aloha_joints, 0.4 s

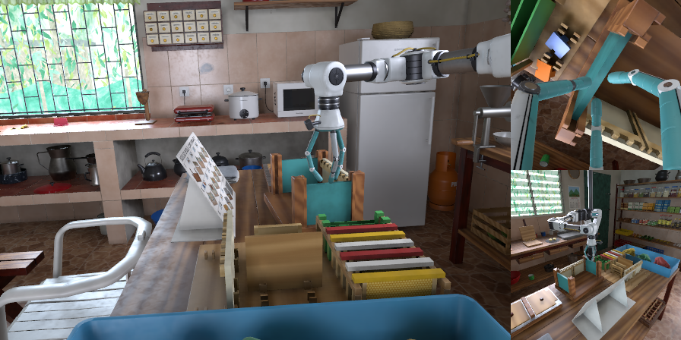R joints 80 64 -82 96 -95 90 -74, 499 -329 175, -2 -2 -100, 28 -96 1, 29, tips 0 -13 200, 22 13 200, -21 13 200. Torso joints 421. Base. Camera 571 756 496, 13 -96 -26, -99 -12 -4
[1.394, 1.120, -1.430, 1.679, -1.666, 1.576, -1.296, 0.17, 0.000, -0.013, 0.200, 0.022, 0.013, 0.200, -0.021, 0.013, 0.200, 0.421, 0.000, 0.000, 0.000]

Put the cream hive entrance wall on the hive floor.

[1.400, 1.119, -1.426, 1.678, -1.661, 1.587, -1.297, 0.36, 0.000, -0.034, 0.199, 0.034, 0.019, 0.199, -0.033, 0.019, 0.199, 0.421, 0.000, 0.000, 0.000]
